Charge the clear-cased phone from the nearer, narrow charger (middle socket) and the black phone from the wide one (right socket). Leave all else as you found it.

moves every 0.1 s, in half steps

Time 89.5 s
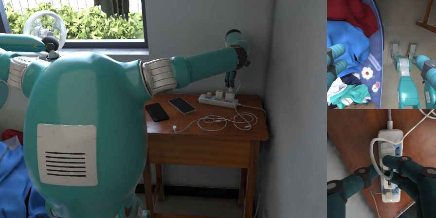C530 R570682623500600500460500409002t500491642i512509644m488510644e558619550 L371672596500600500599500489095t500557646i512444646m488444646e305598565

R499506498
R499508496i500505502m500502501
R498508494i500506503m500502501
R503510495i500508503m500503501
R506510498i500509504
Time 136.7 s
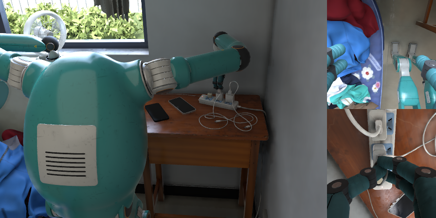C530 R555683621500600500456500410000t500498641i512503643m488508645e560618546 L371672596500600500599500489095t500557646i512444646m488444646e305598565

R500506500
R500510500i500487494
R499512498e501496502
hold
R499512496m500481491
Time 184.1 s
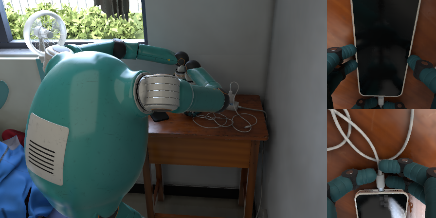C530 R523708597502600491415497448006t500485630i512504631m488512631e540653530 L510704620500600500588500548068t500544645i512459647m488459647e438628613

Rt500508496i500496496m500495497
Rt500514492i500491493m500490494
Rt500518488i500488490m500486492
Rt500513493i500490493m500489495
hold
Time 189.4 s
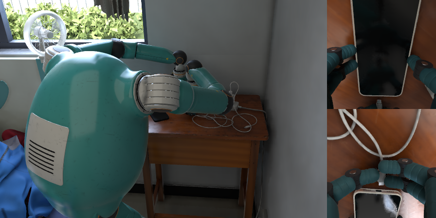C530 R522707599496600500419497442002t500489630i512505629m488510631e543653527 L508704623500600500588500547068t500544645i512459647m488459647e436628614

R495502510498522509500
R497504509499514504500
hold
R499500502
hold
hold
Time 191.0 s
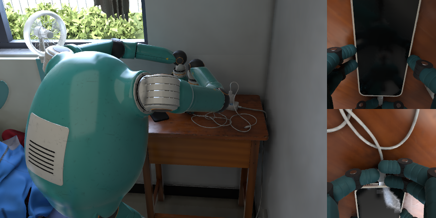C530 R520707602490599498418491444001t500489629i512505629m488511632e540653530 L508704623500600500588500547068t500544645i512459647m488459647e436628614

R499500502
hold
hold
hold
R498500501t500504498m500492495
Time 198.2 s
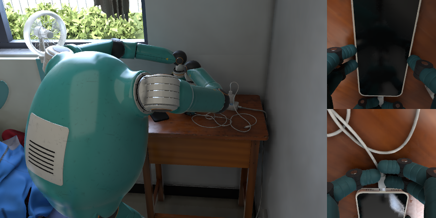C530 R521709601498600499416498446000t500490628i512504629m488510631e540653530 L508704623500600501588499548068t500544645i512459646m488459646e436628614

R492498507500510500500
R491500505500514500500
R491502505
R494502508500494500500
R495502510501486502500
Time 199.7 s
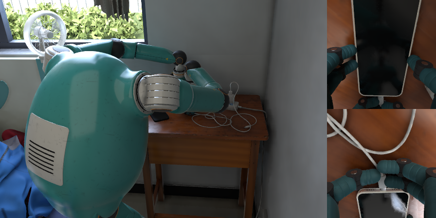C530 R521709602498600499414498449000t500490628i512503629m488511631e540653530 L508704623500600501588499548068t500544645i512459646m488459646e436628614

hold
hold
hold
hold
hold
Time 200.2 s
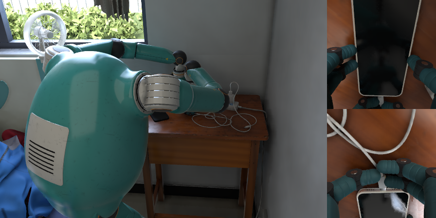C530 R521709602498600499414498449000t500490628i512503629m488510631e540653530 L508704623500600501588499548068t500544645i512459646m488459646e436628614

R492498509500500500500
R490496507500504500500
R490496507502510499500 L505502490
R487500506502518499500
R485504507501518502500
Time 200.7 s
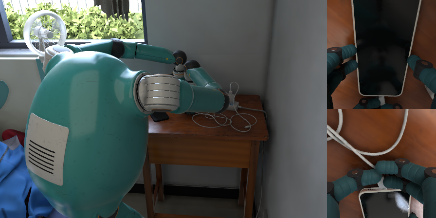C530 R521708602499600499411499454000t500491628i512501628m488509630e540653530 L508704623500600501588499548068t500544645i512459646m488459646e436628614

R488506508501502502500m500485491
R493506511500484500500t500514491
R495502512500476500500m500485492
R493498512501478502500
R491496511501494502500
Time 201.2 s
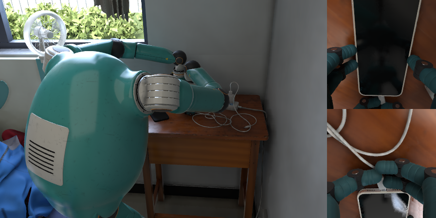C530 R521709602498600499415498448000t500492628i512501628m488509630e540653530 L508704624500600501588499548068t500544645i512459646m488459646e436628614

R486494508500512500500e488506508
R483498507500522500500
R483504507501520502500
R488506508501502502500
R493506511500484500500
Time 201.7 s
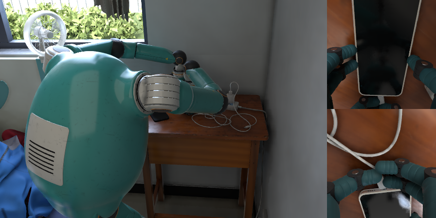C530 R520709602498600499409498458000t500492628i512501628m488508631e539654530 L508704624500600501588499547068t500544645i512459646m488459646e436628614

R495502512500476500500 L509502487
R495498512501478502500
R493496511501494502500
R488496508500512500500
R485498507500522500500
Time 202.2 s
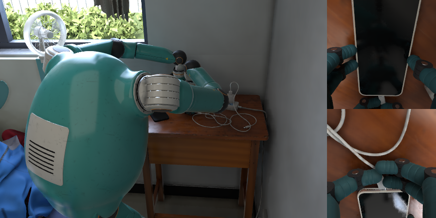C530 R521708602499600499412498452000t500492628i512501628m488508631e539653530 L508704624500600501588499548067t500544645i512459646m488460646e436628614

R485502507500520500500
R488506508501502502500
R493506511501484502500
R495504512500476500500 Lt500472495i500522496m500525494
R495500510500478500500 Lt500479495i500518497m500520496
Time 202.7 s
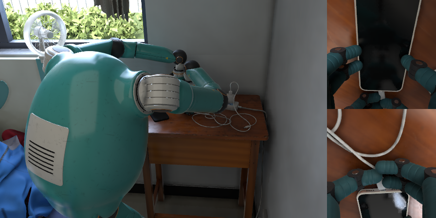C530 R520709602499600499413498451000t500492628i512501628m488508630e539653531 L508703623500600501588499547053t500536645i512466645m488466645e436627614

R494496508501494502500 Lt500478495i500518497m500519497
R490494507500512500500 Lt500477494m500520496
R487498506500522500500t500515490i500491494m500485491 Li500519496m500521496
R487502504501520502500 Lt500476494i500520496
R492506507501504502500m500485491 Lt500475493i500521496m500523495
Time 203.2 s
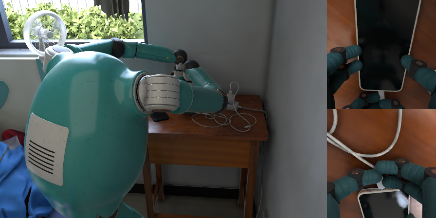C530 R520708602498600499409498459000t500492628i512501628m488508631e539654530 L508703623500600501588500547053t500536645i512465646m488466646e436627614

R495506510500486500500
R495502510500486500500
R494498508i500490494
hold
hold
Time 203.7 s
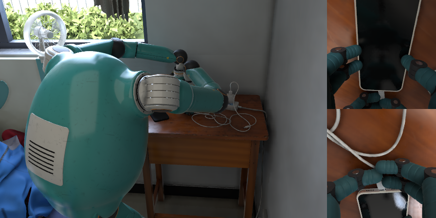C530 R520709602499600499411498454000t500492628i512502629m488507630e539654531 L508703623500600500588500547053t500536645i512465646m488466646e437627614

R495498504 L501506496
R498498499 L498500499
R499498498t500509493i500496496m500491494 L498498499t500484497i500512498m500513498
R499498498t500497499i500508499m500502498 Lt500503501i500495501m500495501
Rt500489501i500516501m500510500 L500498500t500516501i500483500m500483500
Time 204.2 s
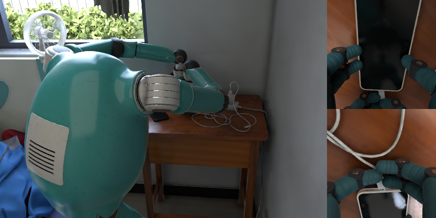C530 R520708602498600500412498453000t500492628i512502629m488508631e540654530 L508703623500600500588500547053t500536645i512466646m488466646e436627614

Rt500487502i500517502m500511500 Lt500520500i500480500m500480500
R499500498t500488502m500509500 Lt500520499i500485499m500484499
R501500498500498500500t500496501i500505501m500504500 Lt500508499m500493499
R501500498500494500500 Lt500501500i500498500m500498500
R501502498500490500500m500499500 L500502500t500497500
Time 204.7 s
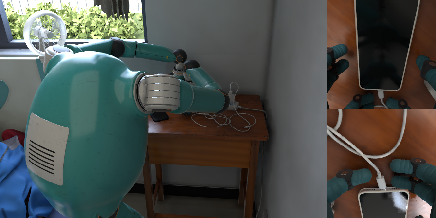C530 R520708602498600500412498452023t500479630i512519630m488519630e540653530 L508702623500600500588500547093t500557645i512447646m488447646e436627614

R501502498500492500500
Lm500501500
R500500500 L500502500
hold
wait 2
R497502505500502500500 L497508503500502500500
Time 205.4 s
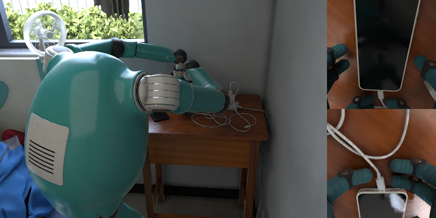C530 R520708601498600499414498448021t500480630i512519631m488518630e541653530 L508703623500600500588500547090t500554645i512446647m488447647e436627614

R494502508500504500500 L496514507500504500500t500496500i500504500m500504500
R495504506 L497512505i500505500m500505500
R499506502 Lt500496500i500505500m500505500
L500506500i500505500m500505500
L500508500t500498500i500504500
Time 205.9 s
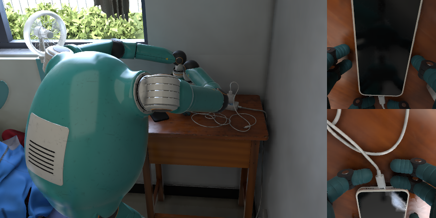C530 R520709603499600500413499450021t500480630i512519631m488518630e539653531 L507705624500600500589500546082t500550645i512450646m488451646e436628614

Lt500498500m500503500
Lt500499500
Lt500492500i500509500m500509500
Rt500501499 Lt500484500i500515500m500515500
Lt500473497i500523498m500522498
Lt500473496i500521498m500522498
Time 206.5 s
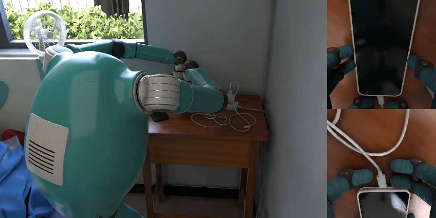C530 R519709602499600499414498450021t500481629i512519631m488518630e539653531 L507705624500600500589501546070t500544645i512456646m488457646e436628614

Lt500469493i500526496m500527496
Li500526496
Rt500500501 Lt500469493m500528496
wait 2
R496498501t500499500
R494498500
Rt500499500
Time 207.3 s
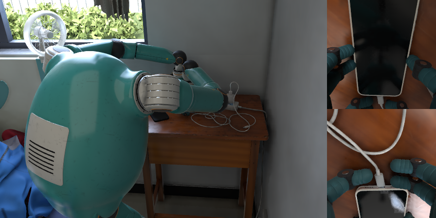C530 R519708602499600499414498450021t500480629i512519631m488518630e539653531 L507705624500600499589501546069t500543645i512457646m488457646e436628614

R498504501
Rt500504500i500496500m500496500
Rt500505500i500495500m500495500
Ri500495500
Rt500498500i500495500m500495500
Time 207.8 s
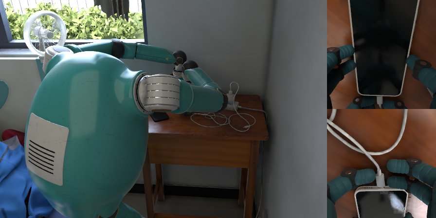C530 R518709602499600500414499450013t500484629i512514631m488514630e539654531 L507705624500600500589501546069t500543645i512457646m488457646e436628614

Ri500495500m500495500
Ri500495500m500495500
Ri500495500m500495500
Ri500495500m500495500
Ri500495500m500501500
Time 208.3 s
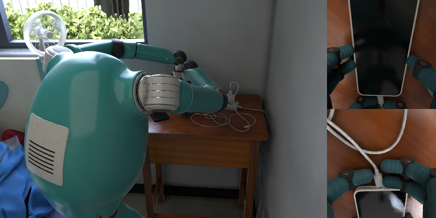C530 R518709602498600499414498450009t500481629i512507631m488508631e539654531 L507705624500600499589501546069t500543645i512457646m488457646e436628614

Rt500505499i500499499m500498499
Rt500509497i500498497m500496497
Rt500511495i500496496m500493496
Rt500508496
Rt500508496i500495498m500491496
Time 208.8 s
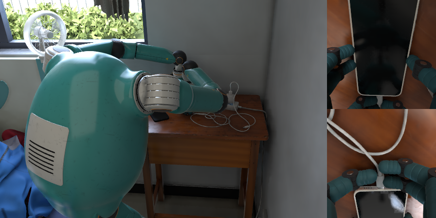C530 R518709602498600499414498450003t500486628i512504629m488509631e539654531 L507705624500600499589501546069t500543645i512457646m488457646e436628614

hold
hold
Ri500495498
R502502501
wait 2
R504502499
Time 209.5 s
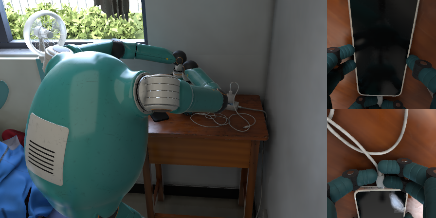C530 R518709602498600500414498450003t500486628i512504629m488509631e539654531 L507705624500600499589501546069t500543645i512457646m488457646e436628614

R503502497
R503502497
hold
hold
R501502502498502501500t500513493i500492495m500487493
R497500505498504501500t500516491i500489493m500484491 L500508500
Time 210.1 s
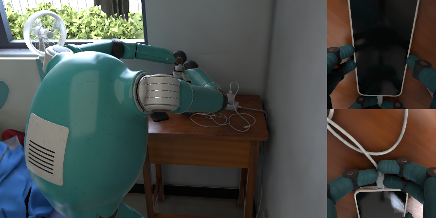C530 R518709602498600499413498450002t500487628i512503629m488509631e539654531 L507705624500600500589501546069t500543645i512457646m488457646e436628614

R497500505500506500500 L502508499
R495500506502506499500i500489493m500483491 L501508498
R495500506500508500500t500515490
R494502506500508500500 L503508495
R494504508500502500500
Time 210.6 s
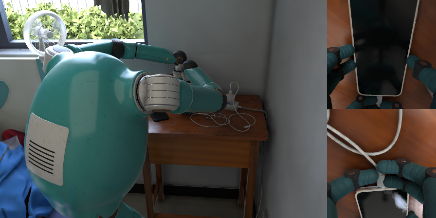C530 R518709602499600499410498456001t500488628i512503629m488509631e538654531 L507705624499600500589501546069t500543645i512457646m488457646e436628614

R497504509501492502500 L505508494
R499502511501486502500
R499502511502488499500
R497500509502498499500
R494498506500508500500
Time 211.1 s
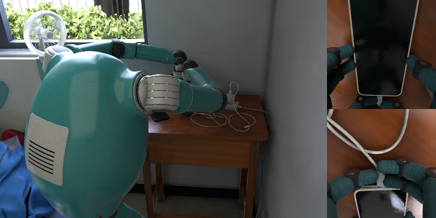C530 R518709603498600499413498451001t500488628i512503629m488509631e539653531 L507705624499600500588501547069t500543645i512457646m488457646e436628614

R492500507500514500500
R492502507500514500500
R494504508500502500500
R497504509502490499500 L504508493
R497504509502486501500
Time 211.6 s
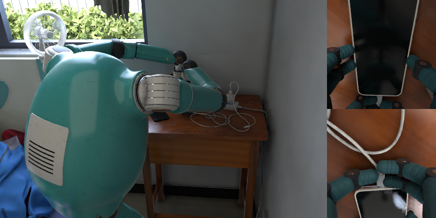C530 R518709603499600499412498453001t500488628i512503629m488509631e538653532 L507705624499600500588501547069t500543645i512457646m488457646e436628614

R497502509501486502500
R497500509500496500500
R494500508500508500500
R492500507500514500500
R492502507500514500500
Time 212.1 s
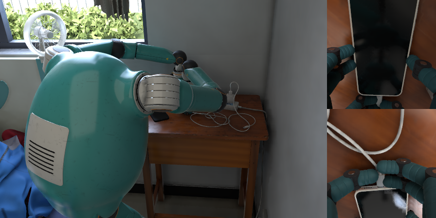C530 R518709603498600499411498455001t500488628i512503629m488509631e538653532 L507705624499600500588501547069t500543645i512457646m488457646e436628614

R494502508502502499500
R497504509502492499500
R497504509500492500500
R494502508
R494502508
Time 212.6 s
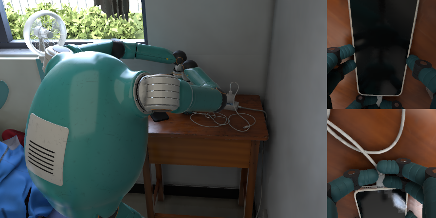C530 R518709603498600499412498453001t500488628i512503629m488509631e538653532 L507705624499600500588501547069t500543645i512457646m488457646e436628614

hold
hold
R497502511500488500500
R500500513500480500500
R497500511502492499500 L505508490
R494498508502508499500
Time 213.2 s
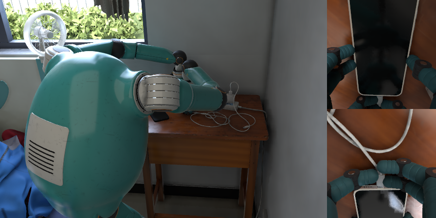C530 R518709603499600499415498448001t500488628i512503629m488509631e538652532 L507705624499600500588501547069t500543645i512457646m488457646e436628614

R490500507501520502500e489510503
R490502507501524502500 L505508488
R492504509502504499500
R497504511502480499500 L507508488
R500502513500470500500
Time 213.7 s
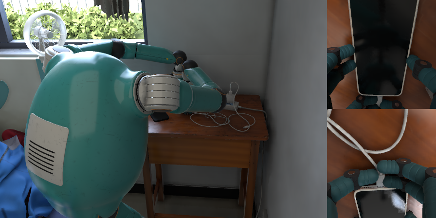C530 R518709603498600499414498449001t500488628i512503629m488509631e538654532 L507705624499600500588501547069t500543645i512457646m488457646e436628614

R500502515500472500500
R497500511500494500500
R492498507502518499500
R487500506502528499500
R487502506501528502500
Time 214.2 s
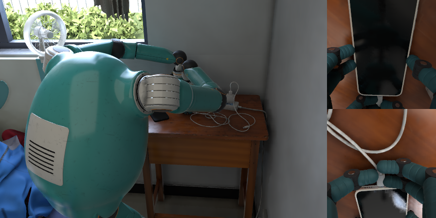C530 R518709603499600499410498455001t500488628i512503629m488509632e538653532 L507705624499600500588501547069t500543645i512457646m488457646e436628614

R492504509501506502500
R497506511502480499500
R500504515502470499500
R502502514500472500500
R497500509500494500500
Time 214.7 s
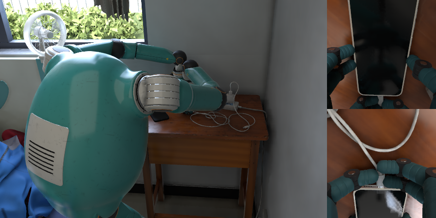C530 R519709604498600499418498443001t500488628i512503629m488509631e538652532 L507705624499600500588501547069t500543645i512457646m488457646e436628614

R492498507500518500500
R487500506500528500500
R487502506502526499500
R492504509502506499500
R497506511501482502500
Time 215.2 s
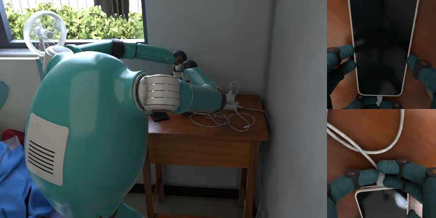C530 R518709603499600499410498456001t500488628i512503629m488509631e538653532 L507705624499600500588501547069t500543645i512457646m488457646e436628614

R500504513501470502500
R502502512500472500500
R497500509500494500500
R492498507502518499500
R487500506502528499500
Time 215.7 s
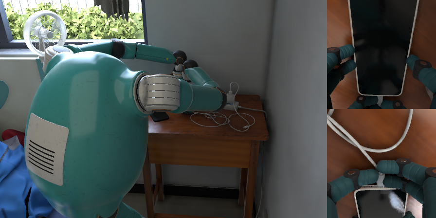C530 R518709604498600499413498451001t500488628i512503629m488509631e538653532 L507705624499600500588501547069t500543645i512457646m488457646e436628614

R487502506500526500500
R492504509500504500500
R497504511500484500500
R499504511502484499500
R497502509
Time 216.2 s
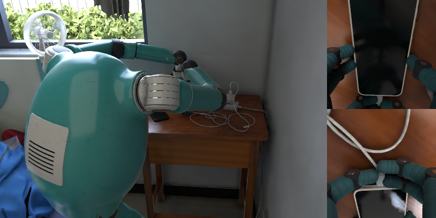C530 R518709604498600499413498451001t500488628i512503629m488509631e538653532 L507705624499600500588501547069t500543645i512457646m488457646e436628614

R497502509500498500500
hold
hold
hold
R500502513502480499500
R502500514502466499500
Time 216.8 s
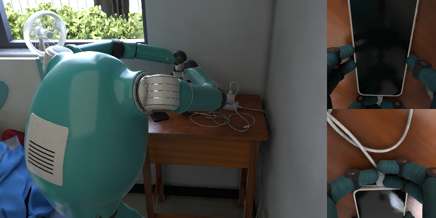C530 R518709604498600499414498448001t500488628i512503629m488508631e538652532 L507705624499600500588501547069t500543645i512457646m488457646e436628614

R498500513500486500500 L506508486
R490498509500514500500
R488500508502528501500e486512502
R486502508502528501500
R488504510500506500500
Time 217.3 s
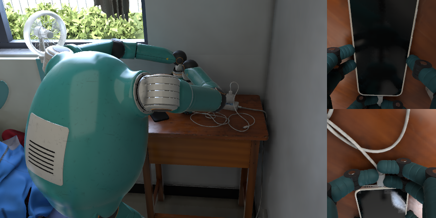C530 R518709604498600499413498451001t500488628i512503629m488509632e537653532 L507705624499600500588501547069t500543645i512457646m488457646e436628614

R494506514500480500500
R498504515502470499500
R498502515502476499500
R493498512500496500500
R490498509500516500500
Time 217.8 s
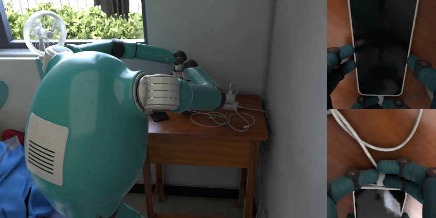C530 R519709604499600498419498441001t500488628i512503629m488509631e537652533 L507705624499600500588501548069t500543645i512457646m488457646e436628614

R488500508502526501500
R486502508502524501500
R490504509500504500500
R495506512500480500500
R498504513500472500500
